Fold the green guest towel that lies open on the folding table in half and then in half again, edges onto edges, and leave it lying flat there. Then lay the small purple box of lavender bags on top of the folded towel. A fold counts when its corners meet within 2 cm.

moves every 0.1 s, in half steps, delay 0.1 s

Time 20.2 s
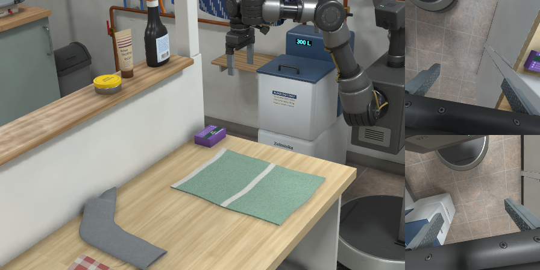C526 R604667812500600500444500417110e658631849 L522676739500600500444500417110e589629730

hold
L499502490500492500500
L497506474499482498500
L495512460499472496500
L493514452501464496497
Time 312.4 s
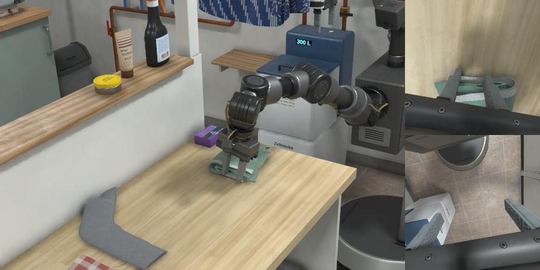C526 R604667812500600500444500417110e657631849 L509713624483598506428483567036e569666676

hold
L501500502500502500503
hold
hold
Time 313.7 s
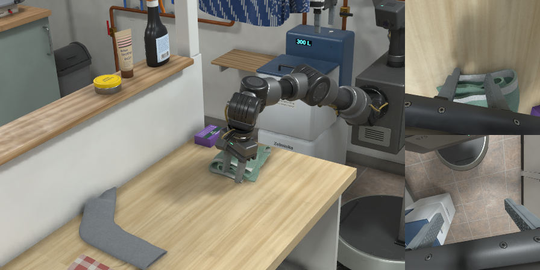C526 R604667812500600500444500417110e658631849 L509713625483598510440482578043e568667676

L501504502500510500500
hold
hold
L498504499502492499497
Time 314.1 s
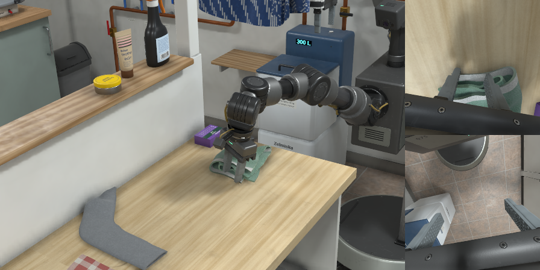C526 R604667812500600500444500417110e658631849 L509713625484598511445482581043e568667676

L497506497502482499500
L496506495502478501500
L496506495502478501500
L496506495502478501500e494510500
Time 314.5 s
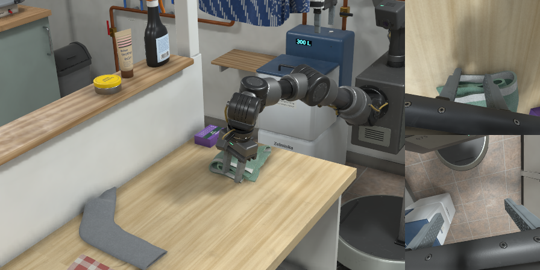C526 R604667812500600500444500417110e658631849 L508713625482598509436481574040e568667676

L496506495502478501500e488514501
L497506497502476501500e486516502
L497506497502476501500e484518502
L497506497502478501500
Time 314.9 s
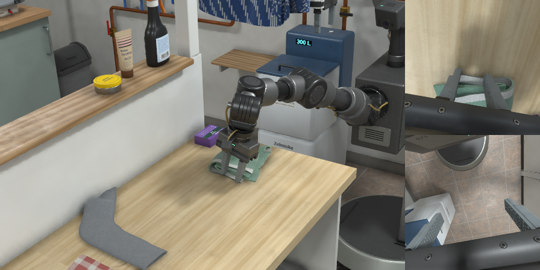C526 R604667812500600500444500417110e658631849 L508713624480598507423480561040e565670676

L496506495503480503500e487520499
L498506494503480503500e483526498
L499504496505482505500e484526496
L497504497506486509500
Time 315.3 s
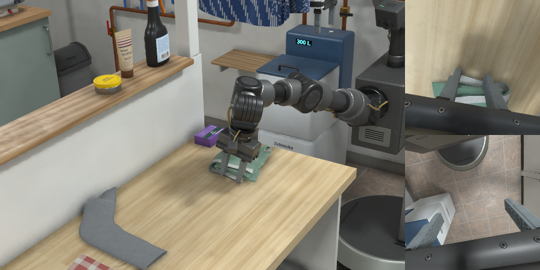C526 R604667812500600500444500417110e658631849 L508713623477597506416477550040e562674676

L499504498509492512500e501514489
L501504502506506509500e499518490
L499506504503520503500
L500506506502526499500
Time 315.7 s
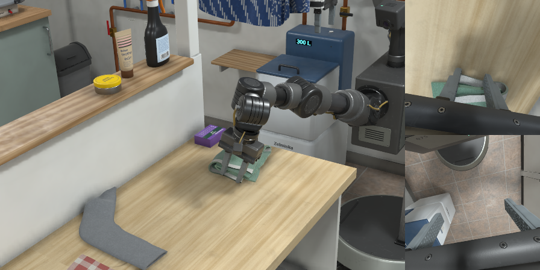C526 R604667812500600500444500417110e658631849 L508713623471595509418471549040e562676675

L499506504502528499503
L499506504501528502500
L499506504501526502500
L501508502500516500500
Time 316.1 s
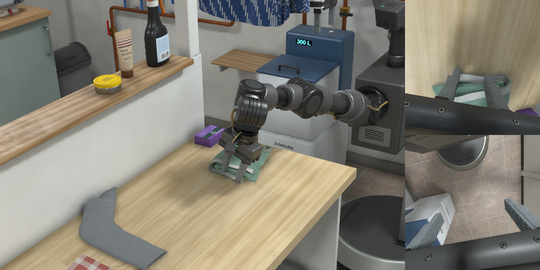C526 R604666812500600500444500417110e657631850 L508712624474595515431471566043e563676674

L500508500500506500497
L498508499500500500490
L498508499502500499490
L498504499502500501510
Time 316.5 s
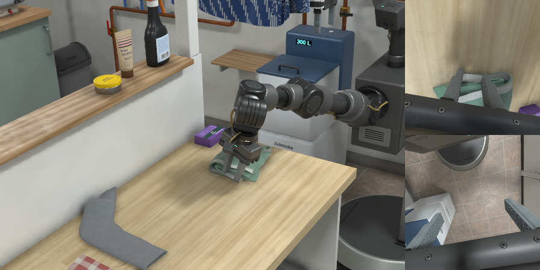C526 R604667812500600500444500417110e657631849 L508713625475596515432471568032e563676674

L498504499501500502500
L499508498
hold
hold
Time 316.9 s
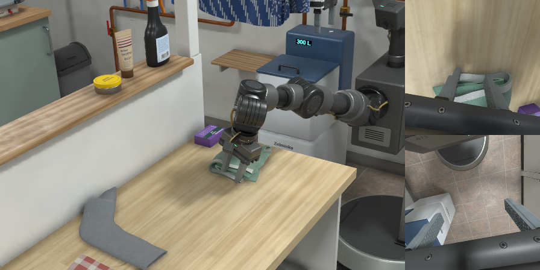C526 R604667812500600500444500417110e657631849 L508712625474595516433471568041e563676674

L500508500499508498497
L502508499499514498490
L502508501499516498490
L501508502500516500500
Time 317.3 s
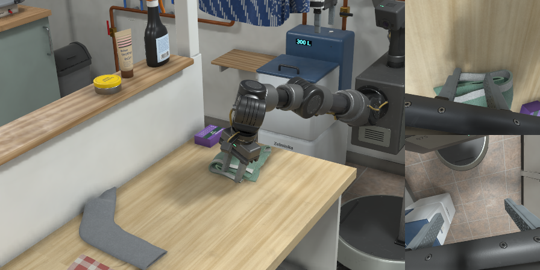C526 R604667812500600500444500417110e657631849 L509713625477596517438472573031e564676673

L499506504500518500511
L499506502500516500500
L500508500499510498500
L499508498
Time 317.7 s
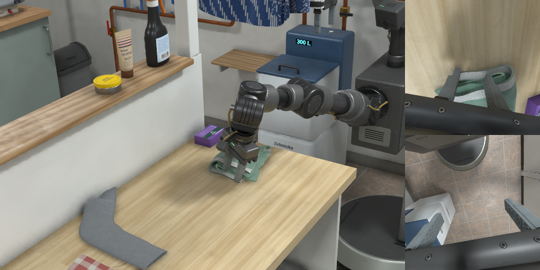C526 R604667812500600500444500417110e657631849 L509713626479596518445473579042e564676673

hold
hold
hold
hold
L499510498498500499497
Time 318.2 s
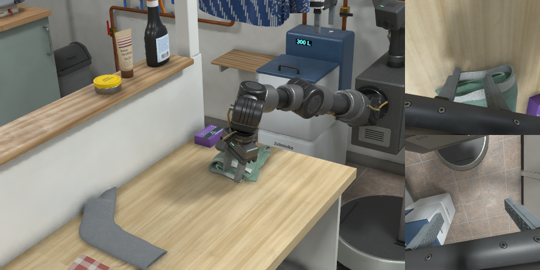C526 R604667812500600500444500417110e657631849 L509713626480596518446473580042e563676673

L499510498493502496500
L498512499488502493500
L498512499487500491496
L498512499487500491500
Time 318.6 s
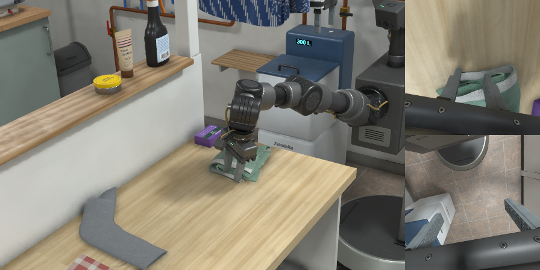C526 R604667812500600500444500417110e657631849 L509713626483598512445480581037e563675675

L498512499488500493503
L498510499493498496500
hold
hold
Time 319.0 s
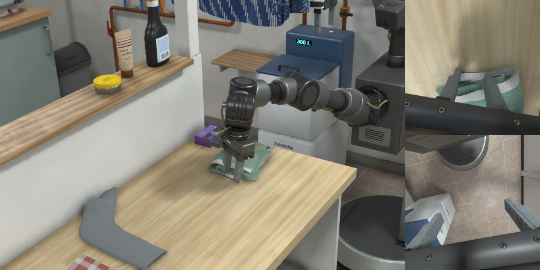C526 R604667812500600500444500417110e657631849 L509714626487599505444488582040e561673679

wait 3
L496510495500490500497
L496510493502478499500
L496510493502472499500
L494510493500472500510
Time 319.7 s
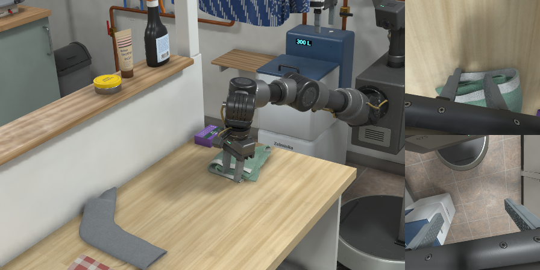C526 R604666812500600500444500417110e657631849 L508714625487599505439488578040e560674678

L492510494498474499507
L493510496499476498512
L493510496499480498500
L493510498499484498511
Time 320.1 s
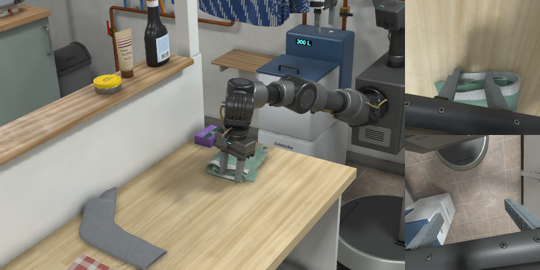C526 R604666812500600500444500417110e657631849 L508714625487599502426489566043e559676679

L492510500498490499500
L492510500499492498506
L492510500499494498500
L492510500499496498504
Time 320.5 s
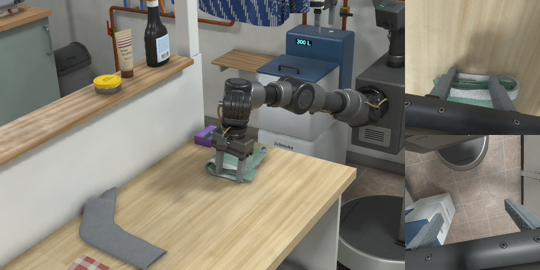C526 R604667812500600500444500417110e657631849 L506714625488599500420491559059e557677680

L492510502
L494510502
L494510500
hold
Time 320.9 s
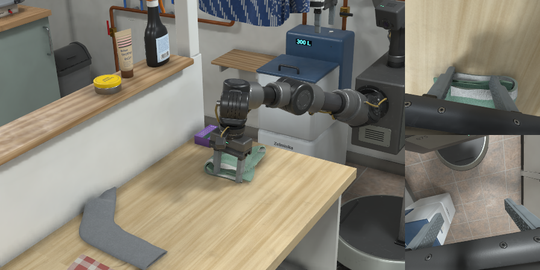C526 R604666812500600500444500417110e657631849 L506714625489599499419492558062e557678680

L496510499
hold
hold
L494510502498498501505
L492510502498498501509
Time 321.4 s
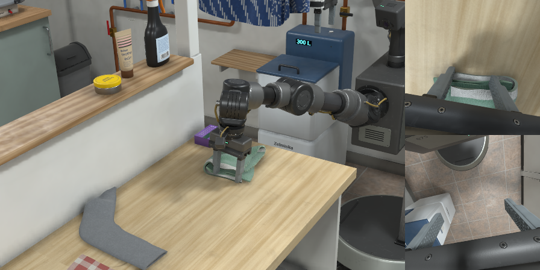C526 R604666812500600500444500417110e657631849 L506714625489599499419492558062e557678680

L490510503
L494510502499500498505
L492510502
L492510502500500500506
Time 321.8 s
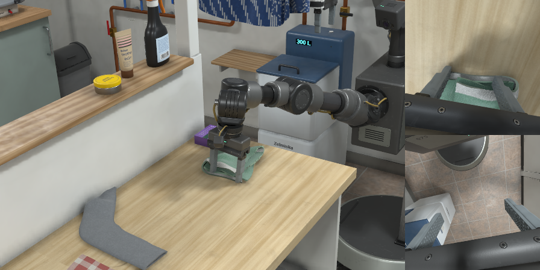C526 R604666812500600500444500417110e657631850 L504714626489599498419493558075e556677681

L492510502500500500500
L494510500500500500505
L492510502500500500500
L492510502
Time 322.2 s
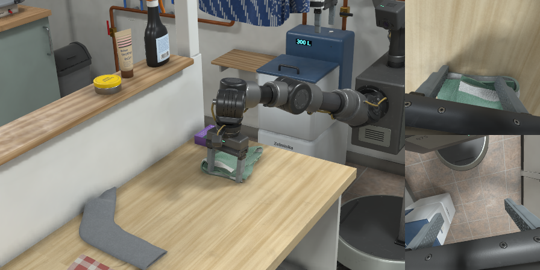C526 R604666812500600500444500417110e657631849 L504714627490599497419493558084e555678682

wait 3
L496510499
hold
L495508497503498503500
L495506495502492508500e498508494
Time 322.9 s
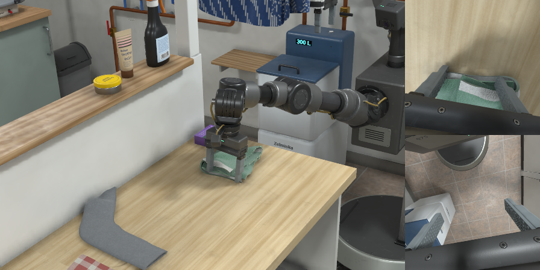C526 R604666812500600500444500417110e657631850 L503714627490599497419494558084e555678682

L495506491501486510500
L495500489497480511497
L495492489494478510500
L499480488494482508490
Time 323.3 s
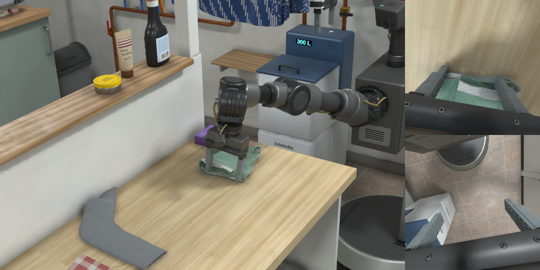C526 R604667812500600500444500417110e658631849 L503713626484599494414489549085e555678682

L505462488495490504490
L515456494497502497487
L523466502499510490500
L529482507502516483489
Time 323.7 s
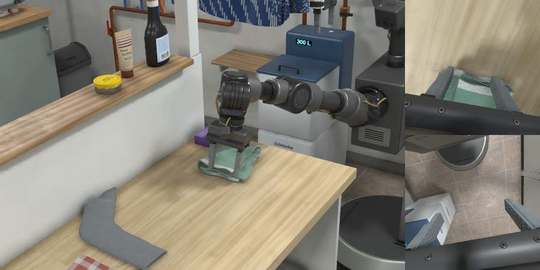C526 R604667812500600500444500417110e657631849 L504707624483598491411489545062e556676682

L529488507501518479500
L522488506502514483500
L512492505
hold
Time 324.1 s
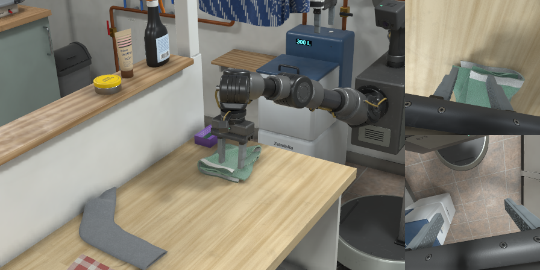C526 R604667812500600500444500417110e657631849 L509703625495600493417500555051e557673683

hold
hold
hold
L502518506507502504487
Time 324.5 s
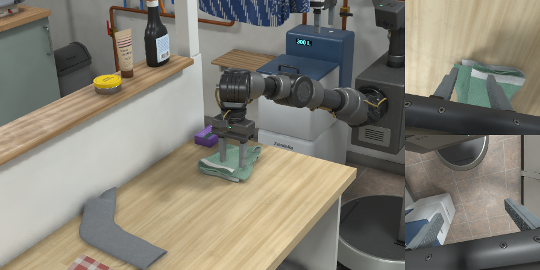C526 R604667812500600500444500417110e657631849 L510703625495600493417500555051e557673683

L503538512513502509500
L503544512510500508500
L502536506505500503500
L501520504
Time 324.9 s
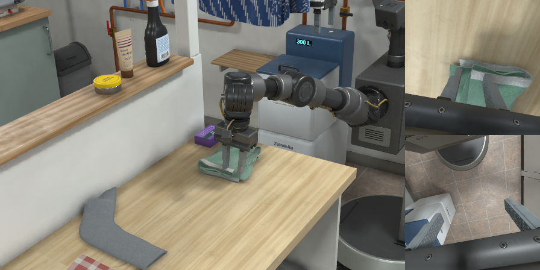C526 R604666812500600500444500417110e657631849 L510711627491600500417492555038e559672682

L501508502
hold
L500502500
hold
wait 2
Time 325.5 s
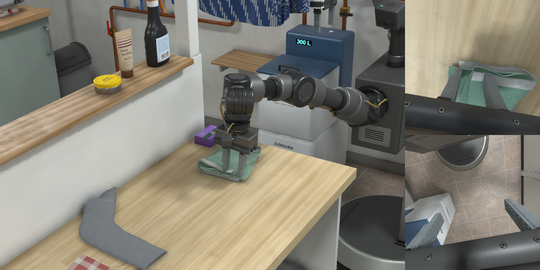C526 R604667812500600500444500417110e658631849 L510712627491600500417492556038e559672682

L498502501501500502494
L496504501501500502490
L495504504
L495502504500500500495
L495502504
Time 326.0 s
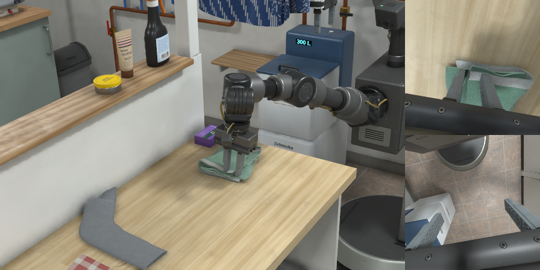C526 R604667812500600500444500417110e658631849 L509712628490599500417491556023e559672682

L496502501500500500496
L494502502
L494502502499498498494
L495504504
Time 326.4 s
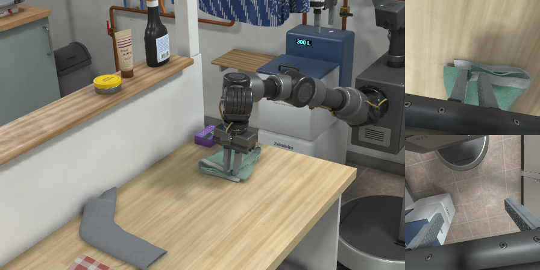C526 R604667812500600500444500417110e657631849 L508712628489599500417491556015e558672683

L495504504500500500495
L495502504
L494504502500500500496
L494504502
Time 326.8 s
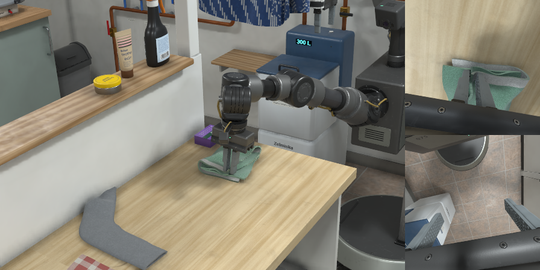C526 R604667812500600500444500417110e657631849 L507711629490599500417491555011e558672683

hold
hold
L498506501502500499495
L498506501502500499495
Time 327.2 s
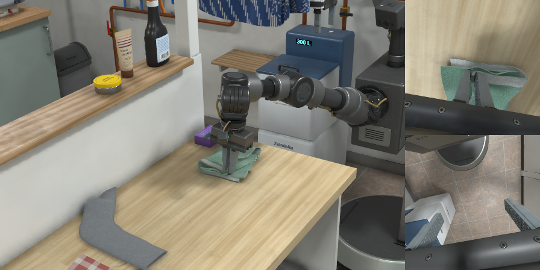C526 R604667812500600500444500417110e658631849 L507711629490599500417491555009e557672683

hold
L499506498
hold
hold
hold
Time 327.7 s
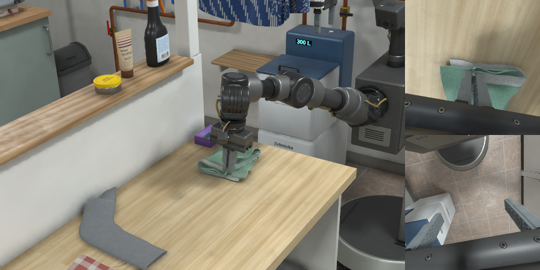C526 R604667812500600500444500417110e658631849 L507711630489599501417491555006e557673683

hold
L501496498
L505486496
L511484495499500498490
L519486493
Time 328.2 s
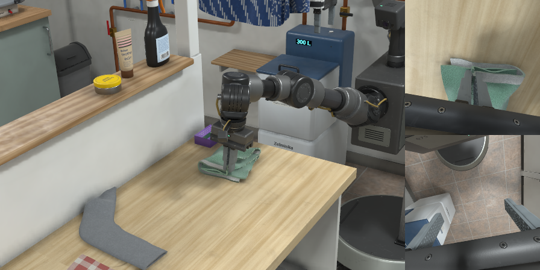C526 R603667812500600500444500417110e658631849 L507710629490599501417491555006e558673683

L522494490498500501500
L526500489
L524504489
L522504490
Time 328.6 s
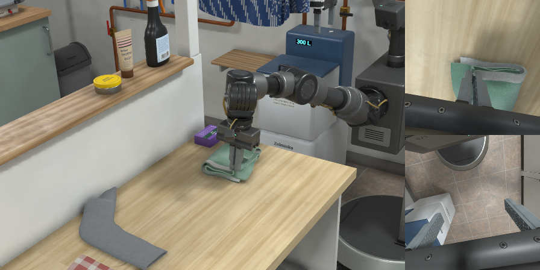C526 R604667812500600500444500417110e657631849 L513709627490599500417491555005e561669682

L513502494
hold
hold
hold
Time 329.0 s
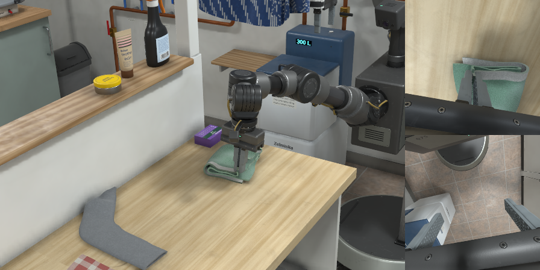C526 R604667812500600500444500417110e657631849 L514709626490599500417492555005e562668682

L507500496
L512500491502500499500
L514502490
L512504491
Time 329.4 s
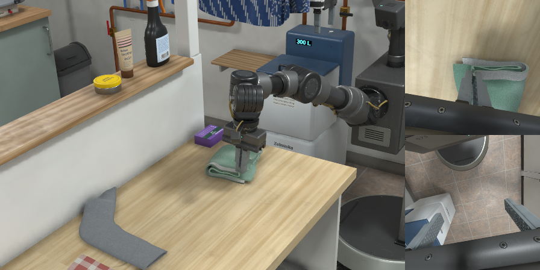C526 R604667812500600500444500417110e657631849 L516710625490599501417491555005e563668681

L509506494
L504508499500500500510
L502508499498500499505
L503508497497500497512
